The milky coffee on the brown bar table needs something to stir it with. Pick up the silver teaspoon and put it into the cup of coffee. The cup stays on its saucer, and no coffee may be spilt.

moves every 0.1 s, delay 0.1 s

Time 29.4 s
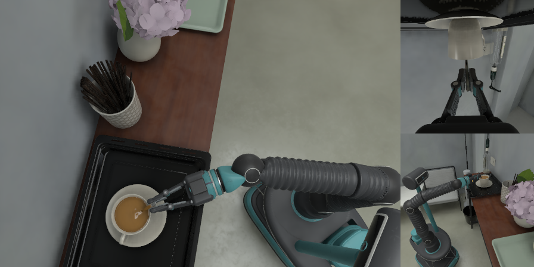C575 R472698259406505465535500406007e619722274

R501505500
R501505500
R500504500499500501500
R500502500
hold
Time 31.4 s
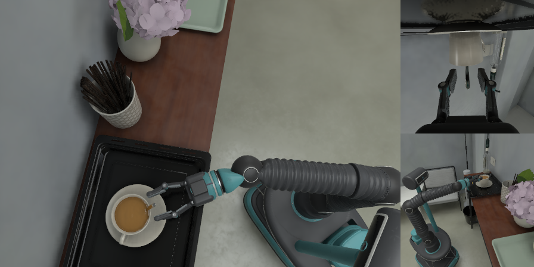C575 R472701259406503465535500406046e620722274

hold
hold
hold
hold
hold
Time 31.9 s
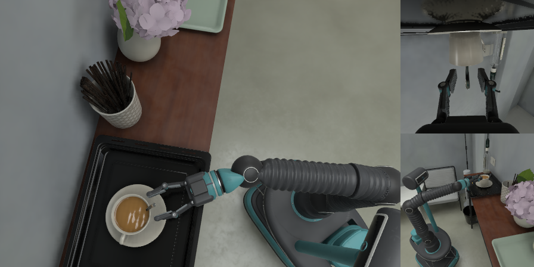C575 R472701259406503465535500406046e620722274

R500499501500500500540
R502499501500500499540
R504498502501500499540
R508496503501500499540
R511495504501501498540
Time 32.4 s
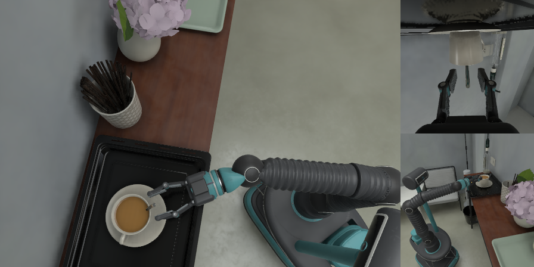C575 R473701260406504465535500406051e621722274

R515492505501501497538
R517490506501501496500
R518488508501501496500
R518486508501501496500
R520483508502501495500
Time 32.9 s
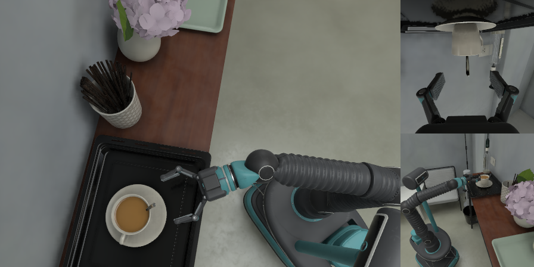C575 R481696263406510467534500406096e627722273

R520481508502501495500
R520480507502501495500
R519479507501501496500
R518479506501501496500
R515480505501501496500
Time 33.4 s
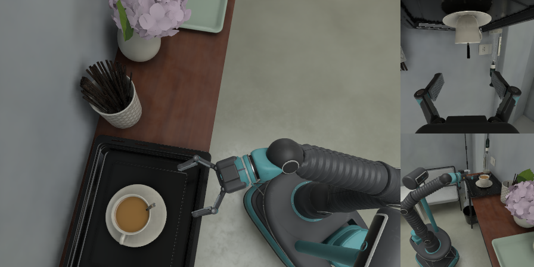C575 R492685267407519469532500405096e629722273

R512482504501501497500
R510484504501501498500
R507488503501500498500
R504492502
hold
